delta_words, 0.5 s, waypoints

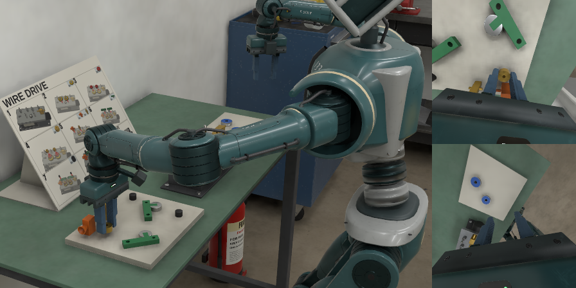R 162 605 1847, 0 100 0, 97 0 26, 45. L -226 764 1239, 0 100 0, -52 0 -86, 25. Base. Camera 791, 1 41 91, 100 -3 0

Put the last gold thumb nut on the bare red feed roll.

R right 0 L right 3 up 64 away 3 ccw 1 close 25 B500500500
